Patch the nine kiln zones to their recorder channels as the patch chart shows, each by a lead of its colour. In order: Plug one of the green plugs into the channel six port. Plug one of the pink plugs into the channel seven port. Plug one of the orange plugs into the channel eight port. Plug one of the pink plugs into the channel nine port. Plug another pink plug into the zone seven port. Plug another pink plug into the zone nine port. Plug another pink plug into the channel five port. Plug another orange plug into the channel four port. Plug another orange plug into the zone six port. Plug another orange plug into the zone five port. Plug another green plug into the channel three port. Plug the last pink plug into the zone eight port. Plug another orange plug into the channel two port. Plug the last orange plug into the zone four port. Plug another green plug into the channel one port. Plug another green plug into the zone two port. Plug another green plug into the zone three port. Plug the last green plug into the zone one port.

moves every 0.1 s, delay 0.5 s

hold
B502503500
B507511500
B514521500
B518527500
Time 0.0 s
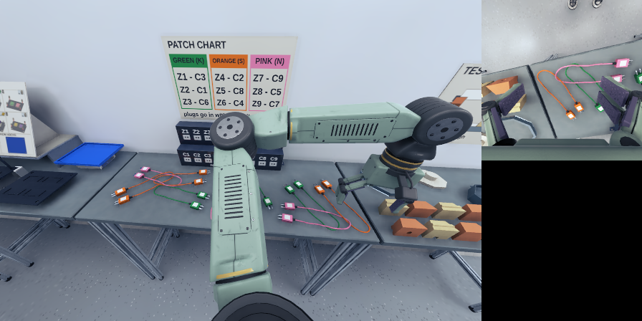C538 R586593319500600500404500529120e497549329

B517526500
B511518500
B505508500
hold
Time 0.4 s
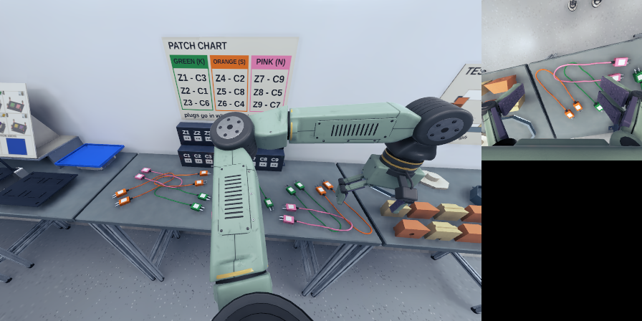C538 R586593319500600500404500529120e497549330

hold
hold
hold
hold
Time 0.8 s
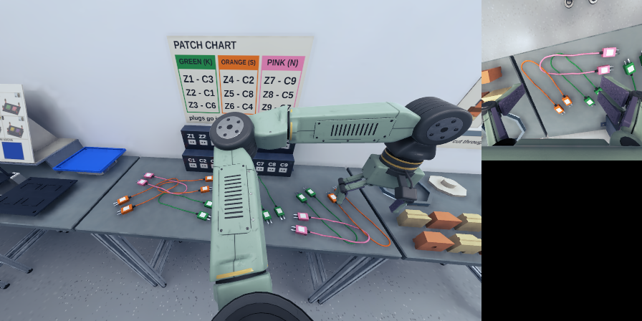C539 R586593319500600500404500529120e498549329

hold
R492504510500493500460
R483509520500485500460
R474514530500477500460
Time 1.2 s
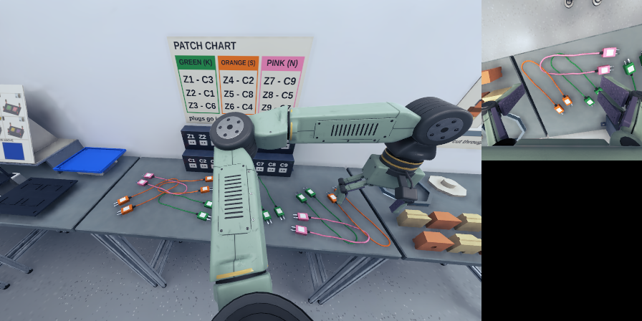C538 R586593319500600500404500529120e497549329

R470516536500471500460
R467518540500468500460
R467517539500469500460
R470516535500473500460
R474515530501478500460
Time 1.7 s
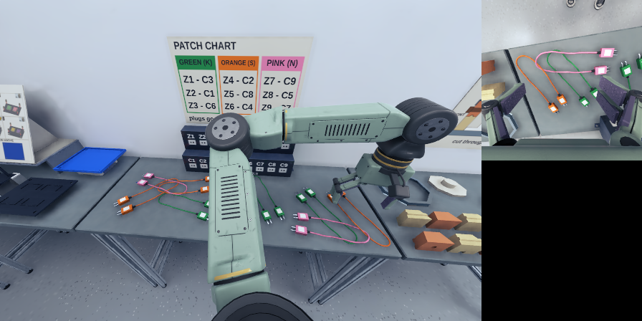C538 R581595324500600500401500515111e490550329

R482515522501486500465
R489513514
R495508506500498501500
hold
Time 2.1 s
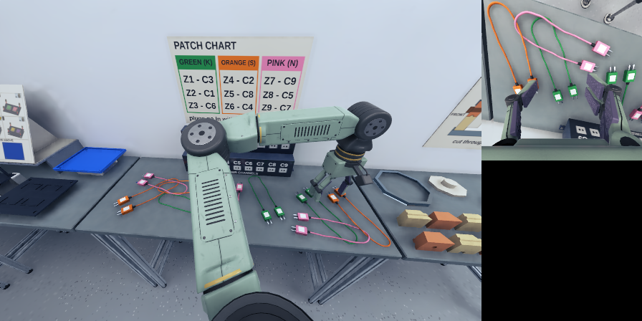C538 R568603340500600500404500472075e477552326

R500500500
hold
R500502500
R500512501
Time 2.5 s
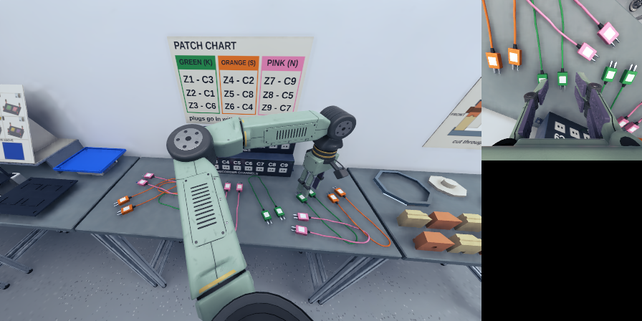C538 R561608347500600500410500456043e473554325

R499523501500500499500
R499527501
R499526500
R501520500
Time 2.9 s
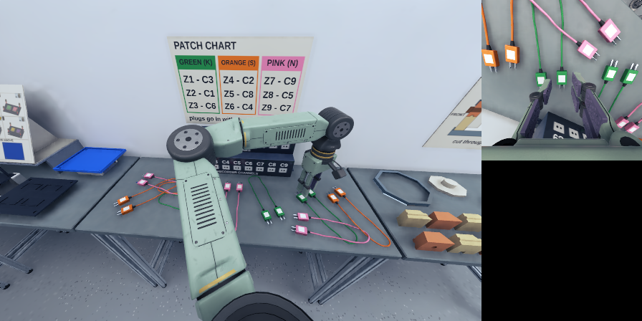C538 R560609348500600500411500455036e474554325

R500515500
R500509500
R500504500
hold
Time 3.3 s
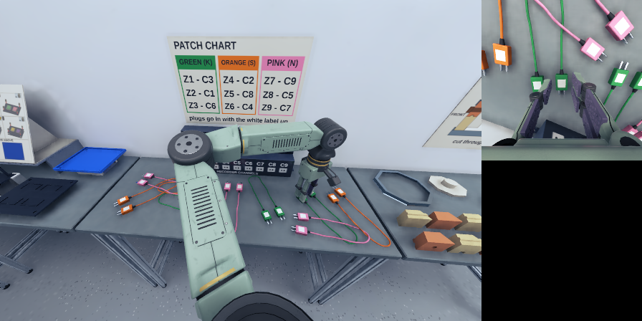C539 R560618348500600500411500455036e472558326

hold
R500500500500500500464
hold
hold
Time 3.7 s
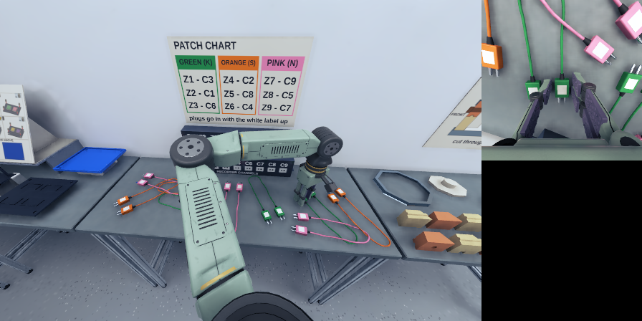C538 R560623348500600500411500455036e472561327

hold
hold
hold
hold
hold
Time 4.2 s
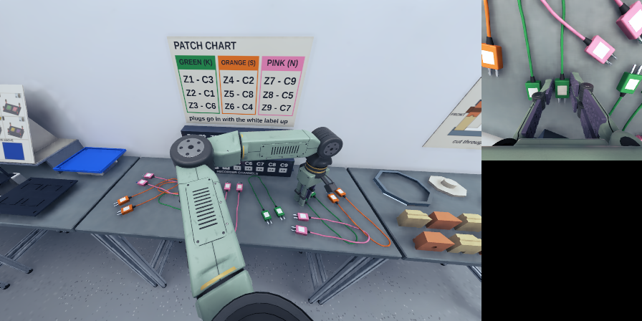C538 R560623348500600500411500455026e472561327

hold
hold
R500488500
R498475501
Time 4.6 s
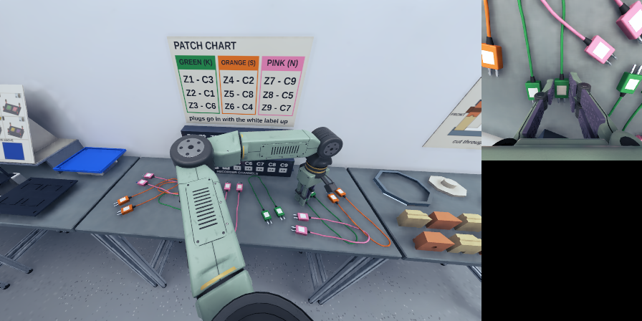C538 R560623348500600500411500455024e472561327

R490464503500504500500
R479463506500509500500
R465474511500514500500
R454488514500517500500
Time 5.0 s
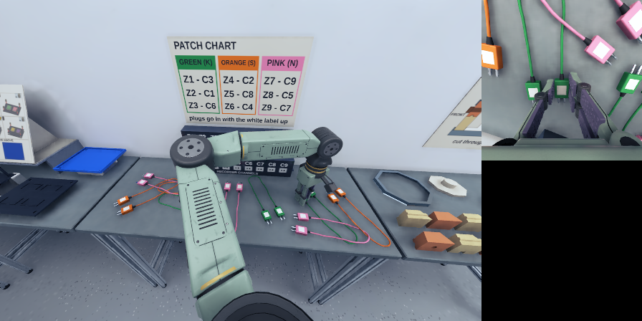C539 R560622348500600500411500455024e472561327

R448497517500518501500
R447499517500518501500
R449500516500518501500
R447501516500518501500
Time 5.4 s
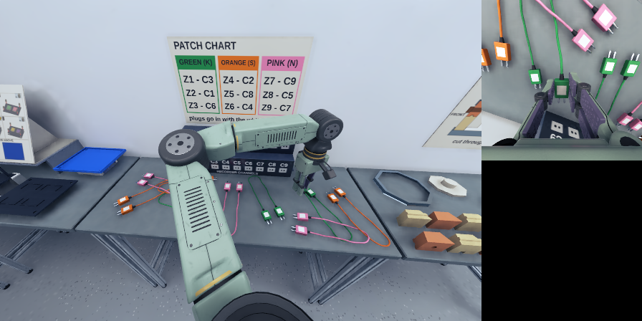C538 R552608351501600500406501465024e466556323

R447502517500515501500
R452503518500511500500
R462509521500506500500
R476515522
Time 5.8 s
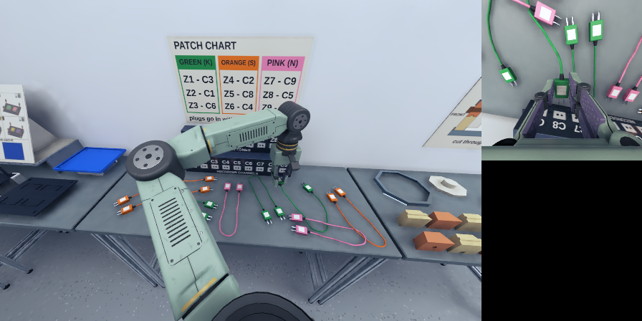C538 R533607356501600500401501488024e455559317

R488517519
R497514514
R501508507
hold
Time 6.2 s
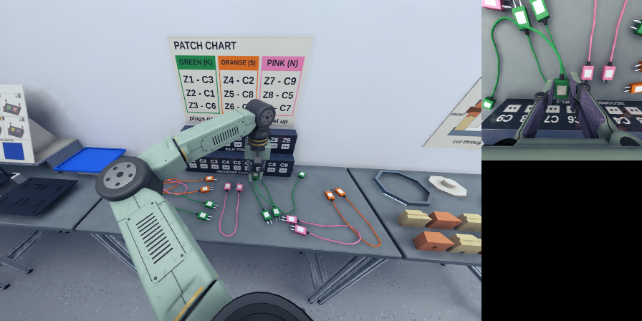C538 R512608364501600500400501507024e444564308

hold
hold
R499500502
R499500505500500501500
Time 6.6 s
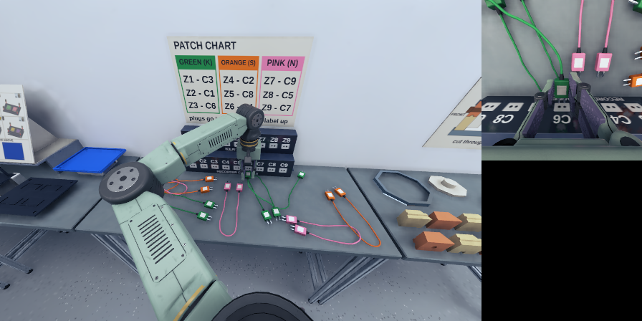C538 R508615371501600500400501508024e443568309

R499500507
R500500508
R501500509
R501500509
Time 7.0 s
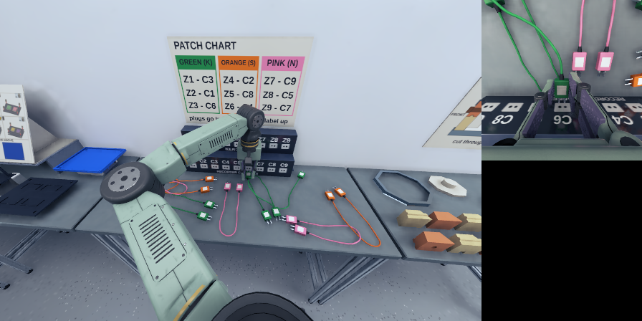C538 R508615371501600500400501508024e443568309

R501500510
R501500511
R501500511
R501500512
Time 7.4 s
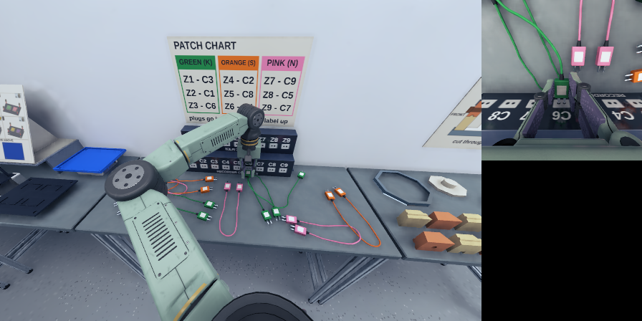C538 R508615374500600500400500508024e445568310

hold
hold
hold
R500500503
